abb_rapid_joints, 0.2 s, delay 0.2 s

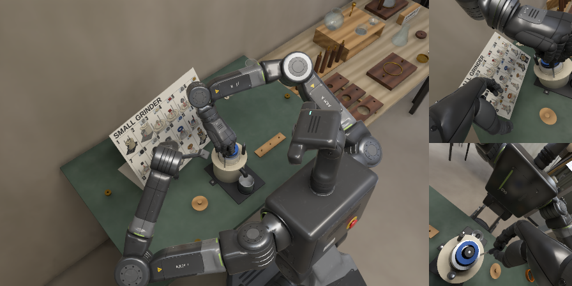R joints 126 -1 -110 73 -23 99 62, 364 49 1032, 0 0 -100, -100 -7 0, 4, tips 15 36 124, 24 54 125, 6 57 125, -10 43 56, -22 42 51. L joints 77 59 -35 125 85 -95 29, 409 223 1052, 0 0 -100, -86 50 0, 68, tips 15 -5 124, 24 -88 125, 6 -88 125, -10 -40 66, -21 -39 60. Torso joints 229. Base. Camera -160 529 2078, 44 -37 -82, -65 -76 -1
T_ROB_R: MoveAbsJ [125.6,-0.6,-110.0,73.3,-22.9,98.9,62.2], vmax, fine, tool0;
T_ROB_R: g_MoveTo 4.4;
T_ROB_R: Set_thumb [15.0,36.0,124.2];
T_ROB_R: Set_index [23.9,53.6,125.4];
T_ROB_R: Set_middle [6.5,57.2,125.3];
T_ROB_R: Set_ring [-9.7,42.7,55.8];
T_ROB_R: Set_little [-21.9,41.5,50.7];
T_ROB_L: MoveAbsJ [76.8,59.0,-35.0,125.2,84.8,-95.3,28.7], vmax, fine, tool0;
T_ROB_L: g_MoveTo 68.0;
T_ROB_L: Set_thumb [15.1,-5.0,124.5];
T_ROB_L: Set_index [24.3,-87.9,125.1];
T_ROB_L: Set_middle [6.3,-88.2,125.1];
T_ROB_L: Set_ring [-9.8,-40.1,66.3];
T_ROB_L: Set_little [-21.2,-38.8,59.7];
Set_torso [229.3];
Set_base [0.0,0.0,0.0];

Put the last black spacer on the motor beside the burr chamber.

T_ROB_R: MoveAbsJ [124.7,-0.4,-110.4,73.6,-23.0,98.7,61.9], vmax, fine, tool0;
T_ROB_R: g_MoveTo 0.0;
T_ROB_R: Set_thumb [15.9,46.6,121.0];
T_ROB_R: Set_index [22.4,47.7,123.2];
T_ROB_R: Set_middle [6.0,52.6,123.4];
T_ROB_R: Set_ring [-10.7,42.4,56.0];
T_ROB_R: Set_little [-21.5,41.5,50.8];
T_ROB_L: g_MoveTo 68.1;
T_ROB_L: Set_thumb [14.9,-5.2,124.5];
T_ROB_L: Set_index [24.2,-88.1,125.1];
T_ROB_L: Set_middle [6.3,-88.4,125.1];
T_ROB_L: Set_ring [-9.9,-40.2,65.7];
T_ROB_L: Set_little [-20.9,-38.7,59.8];
Set_base [0.1,0.1,0.0];
